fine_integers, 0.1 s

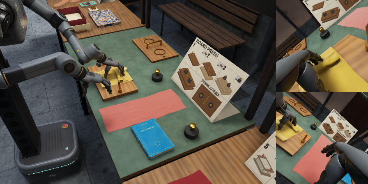R 420 -419 183, 0 -1 -100, 99 14 0, 96, tips 16 -12 122, 29 106 123, 6 107 125, -18 107 121. L 562 -123 40, 2 0 -100, -99 -12 -2, 96, tips 18 8 122, 29 -106 123, 6 -107 125, -18 -107 121. Base. Camera 377 -1291 899, 21 73 -65, 96 -29 -1
41990,-41945,18317,20540,23692,-49,9600,1639,-1245,12188,2906,10585,12308,560,10694,12454,-1799,10712,12141,56207,-12253,3978,-23446,20733,-222,9600,1753,820,12228,2909,-10619,12304,560,-10651,12463,-1801,-10732,12143,0,0,0

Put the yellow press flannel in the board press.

42000,-41952,18311,20539,23694,-50,9600,1657,-1248,12128,2944,10589,12305,560,10684,12426,-1783,10625,12141,56198,-12098,3862,-23491,20676,-228,9600,1706,875,12279,2914,-10522,12352,560,-10306,12485,-1778,-10580,12145,11,-1,-7
